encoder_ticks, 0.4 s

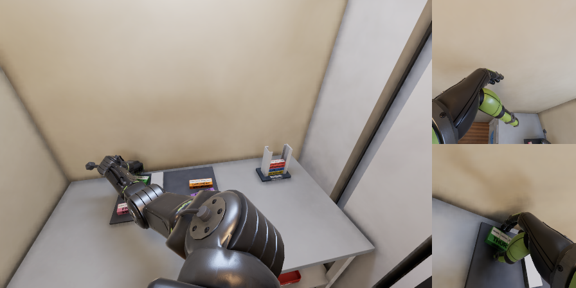R joints 50 26 21 32 -38 -61 63, 542 -648 827, 1 -12 -99, 10 -99 12, 59, tips 15 10 124, 24 83 126, 6 84 125, -10 40 66, -22 39 60. L joints 136 22 -61 77 81 -103 116, 434 44 1546, 43 -68 -59, -80 -59 10, 96, tips 15 12 123, 21 -106 124, 4 -106 125, -13 -107 122, -28 -104 102. Torso joints 460. Base. Head -79 33. Camera 40 -89 1448, 16 -82 -55, -98 -19 0
2612,2343,2285,2412,1612,1350,2761,59,15,10,124,24,83,126,6,84,125,-10,40,66,-22,39,60,3599,2296,1359,2929,2965,873,3368,96,15,12,123,21,-106,124,4,-106,125,-13,-107,122,-28,-104,102,460,0,0,2048,1149,2428

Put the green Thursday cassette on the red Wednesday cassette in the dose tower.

2611,2343,2284,2412,1612,1351,2762,43,15,18,124,24,74,126,6,75,125,-10,40,66,-21,39,60,3599,2296,1360,2929,2965,873,3368,96,15,12,123,21,-106,124,4,-106,125,-13,-107,122,-28,-104,102,460,0,0,2048,1150,2428
